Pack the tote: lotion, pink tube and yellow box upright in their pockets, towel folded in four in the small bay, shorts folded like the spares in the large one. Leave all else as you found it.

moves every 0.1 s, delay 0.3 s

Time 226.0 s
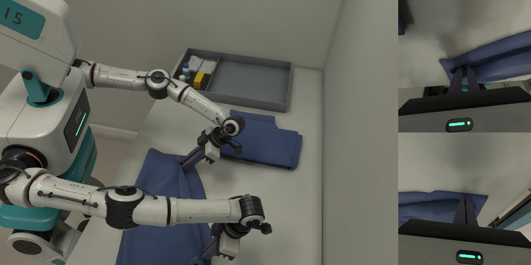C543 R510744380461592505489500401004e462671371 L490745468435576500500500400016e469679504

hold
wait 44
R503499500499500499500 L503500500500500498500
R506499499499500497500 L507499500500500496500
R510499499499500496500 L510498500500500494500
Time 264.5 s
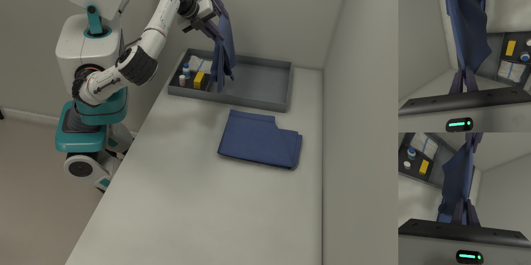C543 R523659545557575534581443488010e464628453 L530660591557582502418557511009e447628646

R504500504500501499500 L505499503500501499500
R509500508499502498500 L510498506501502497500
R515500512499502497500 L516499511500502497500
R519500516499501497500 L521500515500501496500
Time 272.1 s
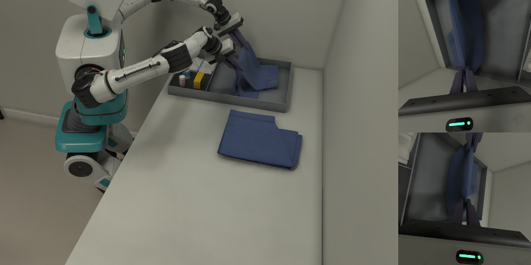C543 R549719587562574526578441480010e486651499 L560720631559580495422559520007e451662664

R483522504502500509500 L483522504502500510500
R483523504502500510500 L483523504502500511500
R484522503503500510500 L483523504503500510500
R486519503503500509500 L485519504503500509500
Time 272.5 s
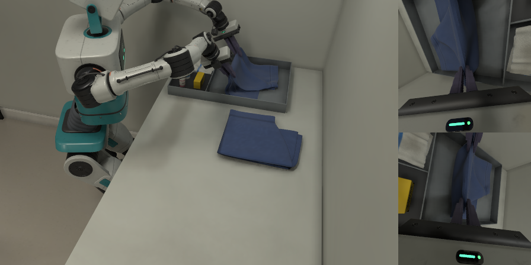C543 R541729589552581529585453478010e488656499 L552730633548587499415548521007e451663664

R488516502502499508500 L488515503502500508500
R491511502501499505500 L492512502501500506500
R494508501501500504500 L495509501501500504500
R497504501 L497504501
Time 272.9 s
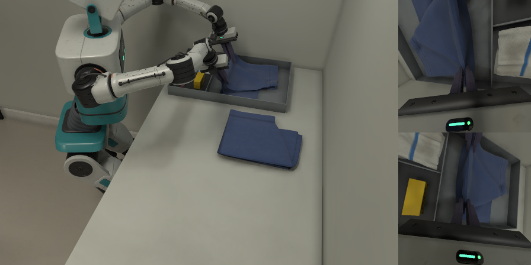C543 R534739590540586532591467476010e490662498 L545739635535594502409534523007e453665663

L499501500500500501500
hold
hold
hold
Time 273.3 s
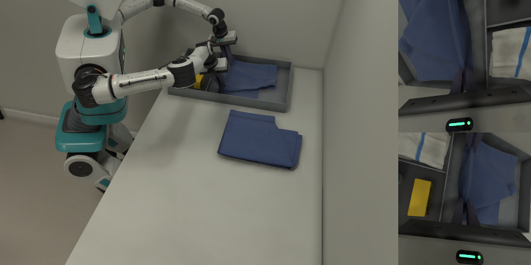C543 R531742591534588533593473476010e490664498 L543743635530595503407528524007e454666662

hold
L500501501
hold
hold
hold
R500501500500500500526 L500500500500500500529
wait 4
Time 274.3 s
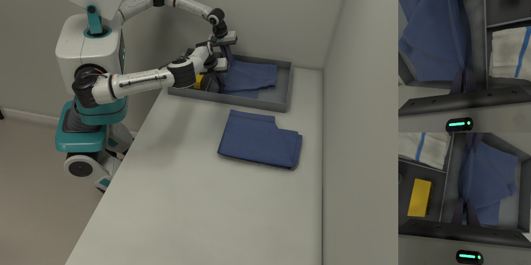C543 R531742591534588533593473477010e490664498 L543743635530595503407528524007e454666662

hold
hold
L500500500
hold
hold
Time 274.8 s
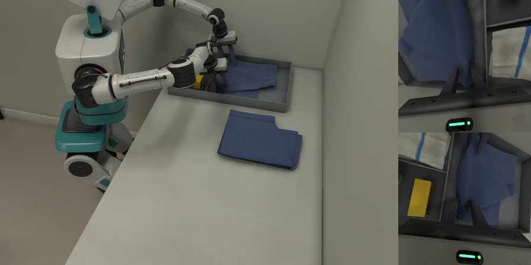C543 R531743591534588533593473477036e490664498 L542743635529596503407528524036e454666662

R498496500e499493502 L497497500
R495493501499501499503e498491502 L495494501500500500503
R491489502499500498500e498490502 L492490502500500499500
R488487503500500498506 L489488502500500498505
R486484503500500498500 L486485503
R485483504499500498505 L484482503500500499505
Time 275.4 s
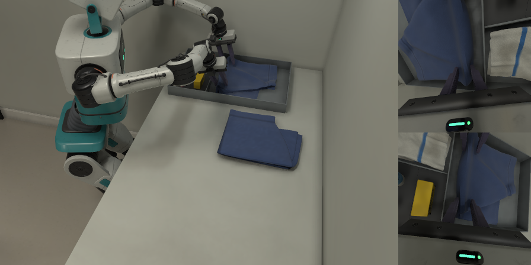C543 R530741591535588532593472476036e490662498 L541741636530595503407528524036e453666663

R489480503 L488480502499500498500
R493478501500500499506 L494478501499500498507
R496476499500500498500 L497476500500500499500e493489502
R497476498499500498505 L498475498500500499505e495487500
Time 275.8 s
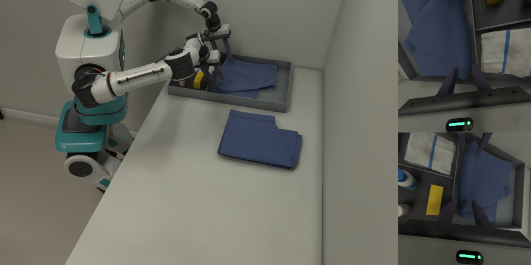C543 R524734593538587532592468477047e488657499 L535734637532595503408531524046e447663668

R499475497499500498500 L498475498499500498500
R500475498500500498505 L499476497499500498504
R501476497 L501476497
R502476497499500499504 L503476496500500499504
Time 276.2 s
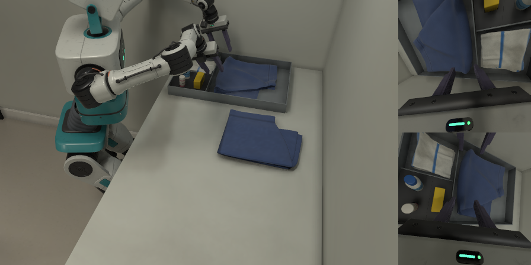C543 R522723592540586531591466477058e487651498 L534724637535594502409534523058e444659669

R504476496499500499500 L504476495
R504476496500500499500 L504476496500500499503
R505479495500500499500 L505480496
R505483496500500499503 L504483496
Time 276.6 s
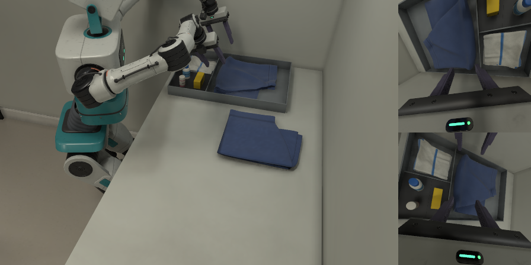C543 R523712591542585531590464477067e485646496 L534713635537593501410536523066e442655669

R503489497 L504488497500500499500
R502493498 L503492498
R501496499 L501496499
hold
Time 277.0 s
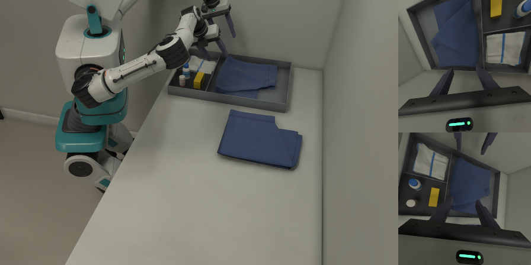C543 R525704589543585531590463477070e484643494 L536704633538592501410537523069e444652667

hold
hold
R498500496499500500500 L502503502501500501495
R496499490499500500503 L503507505502499501484
R493498484499501500500e497492488 L504511507503499502500
